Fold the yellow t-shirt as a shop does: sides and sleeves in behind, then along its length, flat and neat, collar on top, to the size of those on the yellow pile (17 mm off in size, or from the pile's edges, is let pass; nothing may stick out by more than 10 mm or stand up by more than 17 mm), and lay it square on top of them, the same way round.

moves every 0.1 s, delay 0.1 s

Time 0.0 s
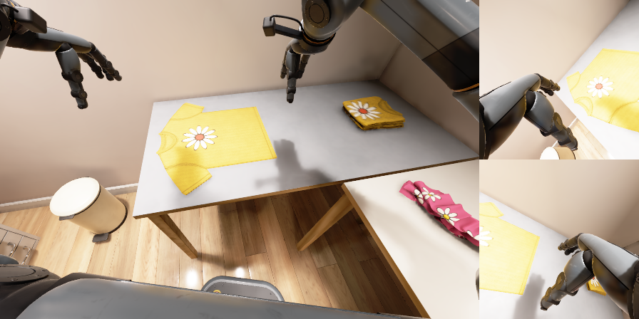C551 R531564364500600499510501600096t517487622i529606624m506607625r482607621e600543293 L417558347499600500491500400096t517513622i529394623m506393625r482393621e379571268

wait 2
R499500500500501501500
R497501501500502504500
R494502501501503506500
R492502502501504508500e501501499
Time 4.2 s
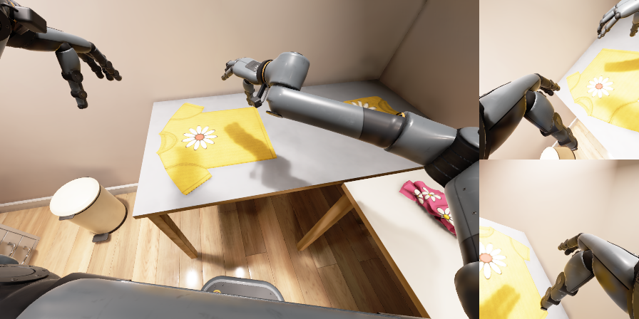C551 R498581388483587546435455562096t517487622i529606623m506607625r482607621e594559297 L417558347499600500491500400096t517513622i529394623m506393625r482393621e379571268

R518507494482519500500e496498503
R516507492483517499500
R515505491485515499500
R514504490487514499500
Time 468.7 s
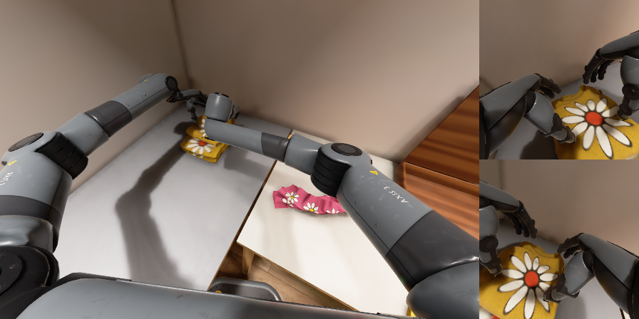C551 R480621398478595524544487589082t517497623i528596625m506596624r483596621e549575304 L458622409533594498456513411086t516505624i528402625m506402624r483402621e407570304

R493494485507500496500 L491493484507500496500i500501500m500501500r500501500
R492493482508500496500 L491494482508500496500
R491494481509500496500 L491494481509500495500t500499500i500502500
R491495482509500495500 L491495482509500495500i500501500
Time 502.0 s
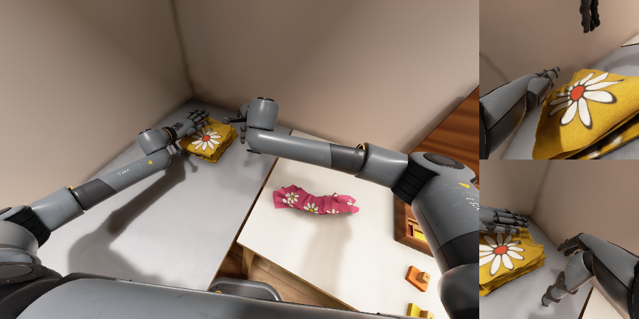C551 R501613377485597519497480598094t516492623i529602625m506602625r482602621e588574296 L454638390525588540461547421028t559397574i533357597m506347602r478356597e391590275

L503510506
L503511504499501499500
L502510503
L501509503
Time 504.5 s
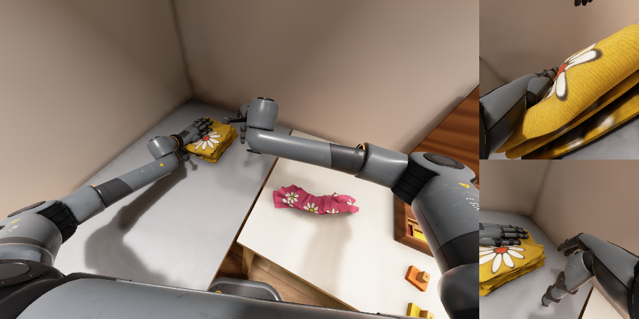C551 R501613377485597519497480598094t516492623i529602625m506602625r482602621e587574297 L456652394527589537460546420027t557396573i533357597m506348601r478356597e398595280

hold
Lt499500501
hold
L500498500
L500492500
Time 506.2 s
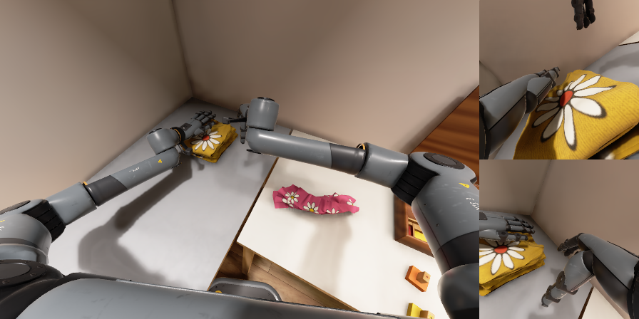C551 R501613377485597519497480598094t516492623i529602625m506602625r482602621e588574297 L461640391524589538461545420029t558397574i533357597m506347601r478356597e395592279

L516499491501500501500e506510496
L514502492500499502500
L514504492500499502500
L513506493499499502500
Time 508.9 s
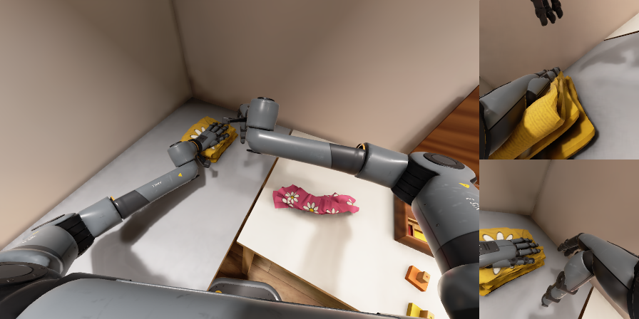C551 R501613377485597519497480598094t516492623i529602625m506602625r482602621e588574297 L473651387519591538460542419029t559398575i533357596m506347601r478356597e405604277

hold
Lt498499499m500501501
hold
L500499500
L500493500
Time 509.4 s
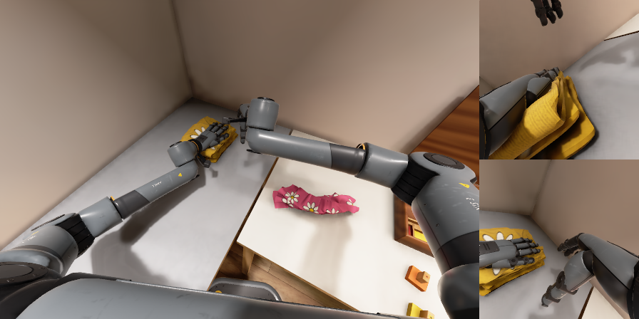C551 R501613377485597519497480598094t516492623i529602625m506602625r482602621e588574297 L473651387519591537460542419028t557397574i533357596m506347601r478356597e405604277

L500488500
L500485499
L499484499m500500499
L499485499t501500500
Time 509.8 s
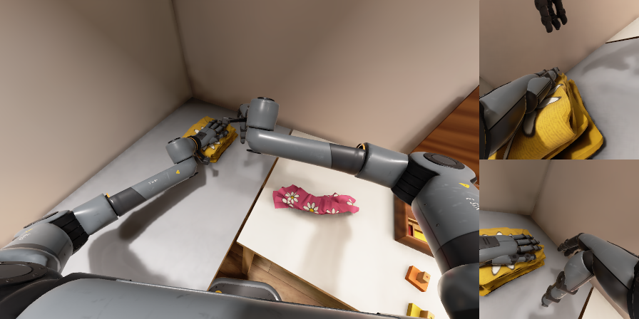C551 R501613377485597519497480598094t516492623i529602625m506602625r482602621e588574296 L473646386519591537460542418027t557397574i533358597m506348602r478356597e402601277

L499488499m500499499
L499491498
L498491498
L497492495
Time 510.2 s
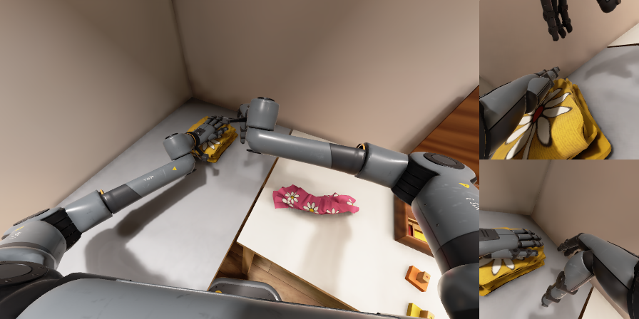C551 R501613377485597519497480598094t516492623i529602625m506602625r482602621e588574296 L472641386519591537460542418028t559397574i533358597m506347601r478356597e400598278

R500500500 L495494491
R500501502 L491495487500500501500
R499502505500500499500t500499500i500501500m500501500r500501500 L488494483
R499503509499499498500 L485496479499500500500e481488485
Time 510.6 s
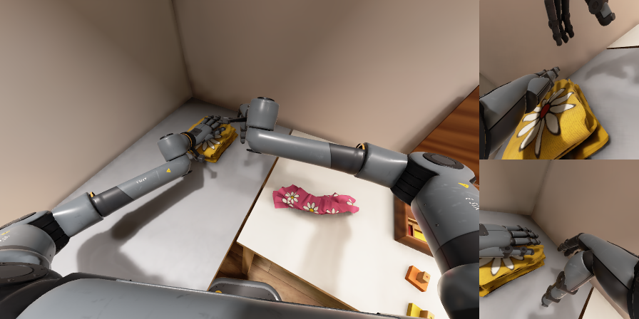C551 R501613378485597519497480598094t516492623i529602625m506602625r482602621e587574297 L469638381518591537460541418028t559397574i533358597m506347601r478356597e396597275

R499504513498498498500t500499500i500501500m500502500r500502500 L484496477499500500500e481487483
R498505516498498498500 L483497476499500501500
R498506518498497498500t501498500i500502500m500502500r500502500 L483498476498500501500
R498507519498497498500 L484498477
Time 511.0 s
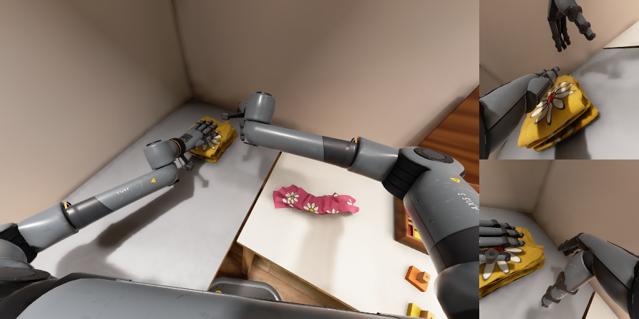C551 R500615384488598516494483598096t516491623i529603625m506604625r482604621e584573299 L462637371517592536460540418028t559397574i533358597m506347601r478356597e388592267

R498507520498497497500t500498499i500502499m500502500r500502500 L485499477
R497508520498497497500t500499500 L485500477
R497509521498497497500t500499500i500503499m500502500r500502500 L484502477499500501500
R496508520499497497500t500499500 L483502477498500501500
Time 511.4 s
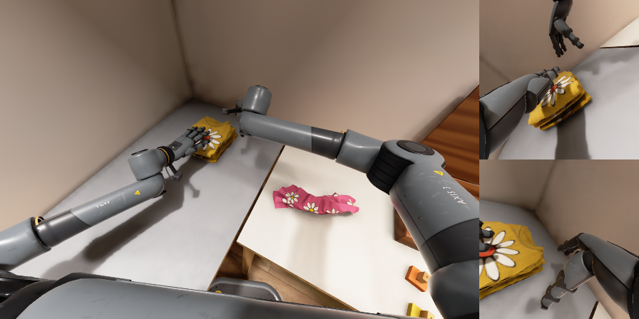C551 R499619393491599512488487598096t517488622i529602625m506606625r482606621e577571302 L455636361517592535460539417028t559397574i533358597m506347601r478356597e383588257

R496508518499498498500 L483503476
R496509515499498498500 L484504475
R496509513499498498500 L485504475499500501500
R495509511500498498500 L486504478498500501500
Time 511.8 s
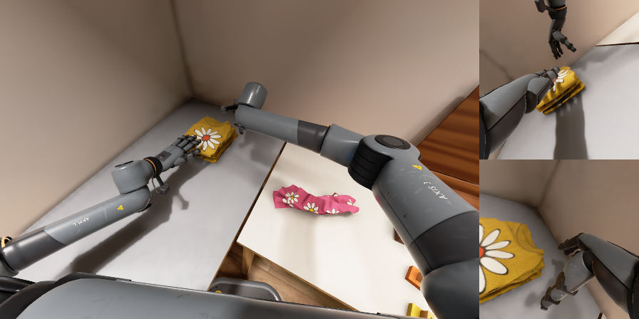C551 R497623400495599509484490598096t517488622i529606624m506607625r482607621e567570305 L448637350516593534459538417028t559397574i533358597m506347601r478356597e379583246

R494510510500498499500 L487505482
R494511510500498499500 L490506486
R493511509500498499500 L493506489499500500500
R493511509500497499500 L495506493
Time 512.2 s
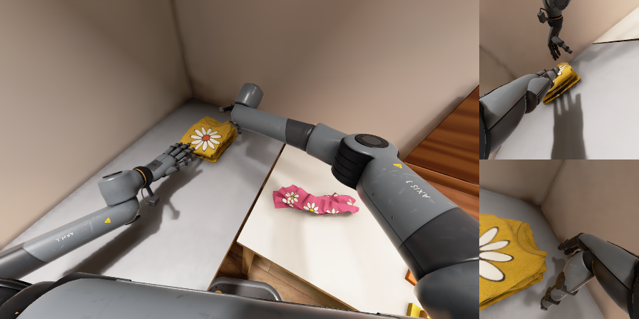C551 R495627404496600508481491598096t517487622i529606624m506607625r482607621e559571305 L443639343516593532459536416028t559397574i533358597m506347601r478356597e377579238

R494512508500498498500 L497508496499500501500
R495512507500498498500 L498510497
R495512506 L498511497
R496510505 L498512497
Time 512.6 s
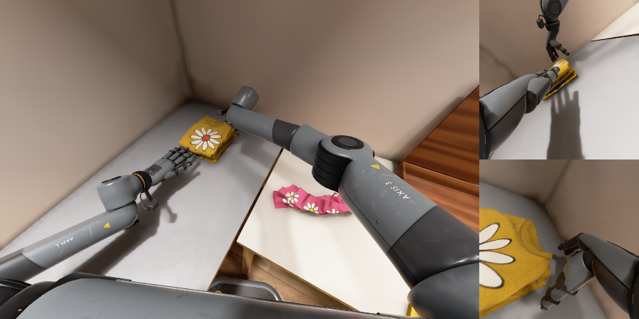C551 R492633408498600507477492597096t517487622i529606624m506607625r482607621e549571305 L442643341515594531459535416028t559397574i533358597m506347601r478356597e378580235

R497509503 L498511498
R499508501 L499509498
R500508500 L499507499
R500508500 L500505500
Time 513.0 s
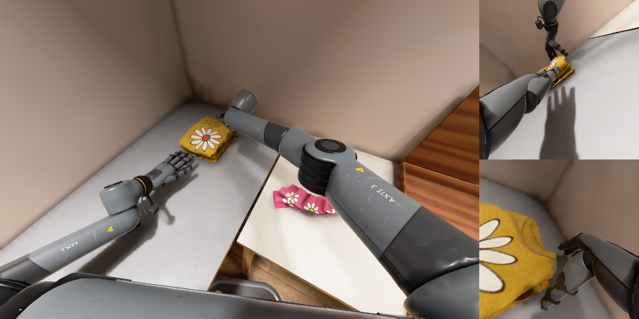C551 R492636409498600508477492597096t517487622i529606624m506607625r482607621e541572304 L441648340515594531459535416028t559397574i533358597m506347601r478356597e379583234

R500508500 L501504502
R499508500 L501503503
R500507500e493499498 L501502503
R499506499 L502502503
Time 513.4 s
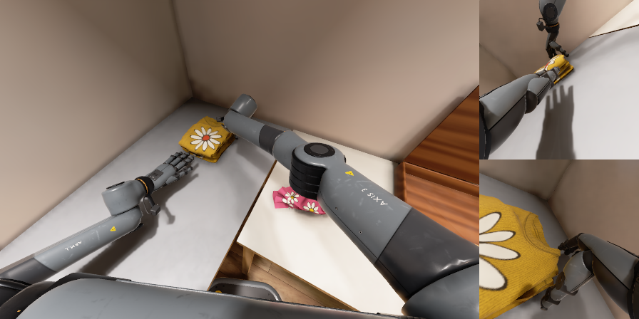C551 R491640409498600508477492597096t517487622i529606624m506607625r482607621e536573302 L441649341515594531459535416028t559397574i533358597m506347601r478356597e380585234

R501504500 L503501504
R500502499
hold
hold
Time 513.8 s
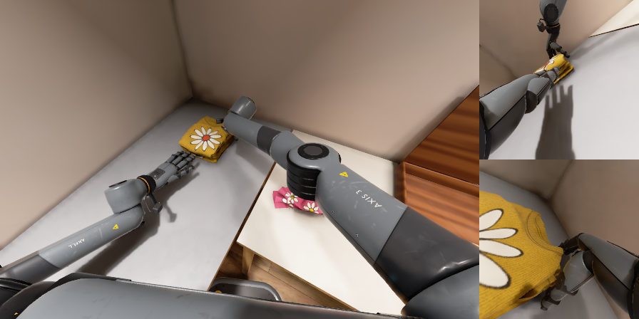C551 R491641409498600508477492597096t517487622i529606624m506607625r482607621e534573301 L442650342515594531459535416028t559397574i533358597m506347601r478356597e380586236

R500500500500499500500
L500500500
hold
R500500500
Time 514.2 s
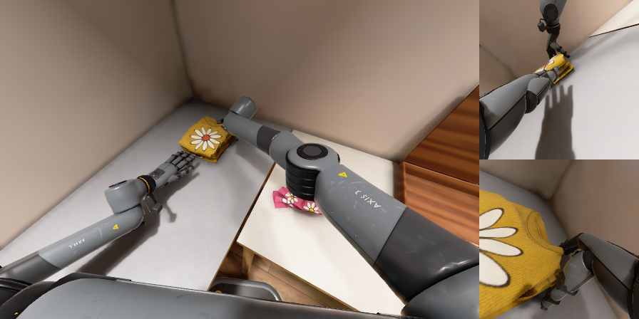C551 R491641409498600508476492597096t517487622i529606624m506607625r482607621e534573301 L442650342515594531459535416028t559397574i533358597m506347601r478356597e380586236

hold
R500500498 L501500501
R499500496 L502500502
R500500496 L502500503
R499500496 L502500503
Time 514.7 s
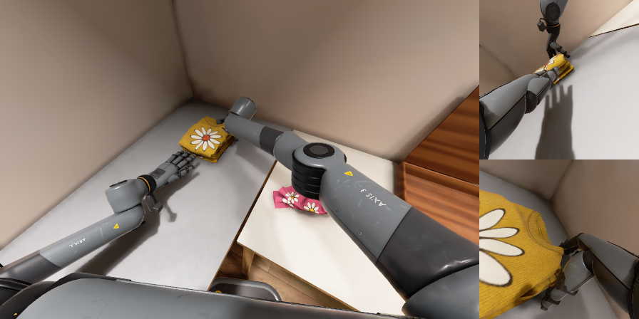C551 R491641408498600508476492597096t517487622i529606623m506607625r482607621e538574302 L442650343515594531459535416028t559397574i533358597m506347601r478356597e380586236

R498500496500500500500
R498500495 L500499501
R499500495 L500499501
R499500496
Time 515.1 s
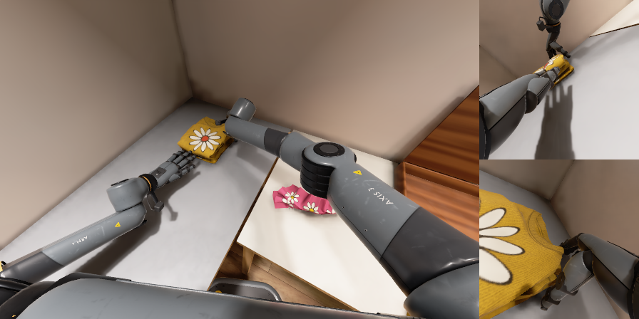C551 R490641406499600508477492597096t517487622i529606623m506607625r482607621e543574303 L443650344515594531459535416028t559397574i533358597m506347601r478356597e380586237

R500500496
R499500496 L500500500
R499500496
R499500496
